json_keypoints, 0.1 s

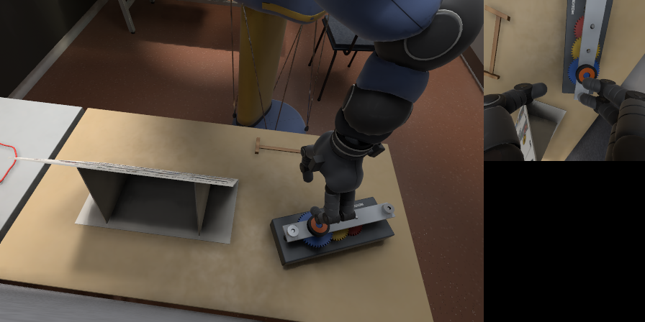R 480 -774 994, 1 -2 -100, 76 -65 2, 56, tips 0 -40 165, 15 39 166, -15 39 166. Base. Camera 464 -1059 1472, -29 45 -85, 80 59 4
{"arm": {"points": [478.8, -772.5, 1114.3, 450.7, -749.8, 993.7, 509.0, -799.2, 995.0], "thumb": [0.0, -40.3, 164.7], "index": [15.2, 38.7, 166.2], "middle": [-15.2, 38.6, 166.4]}, "base": [0.0, 0.0, 0.000]}

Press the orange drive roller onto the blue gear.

{"arm": {"points": [449.8, -756.7, 1116.6, 421.0, -733.0, 996.3, 479.6, -782.6, 997.0], "thumb": [0.0, -40.8, 165.1], "index": [15.2, 39.1, 166.2]}, "base": [0.0, 0.1, 0.000]}
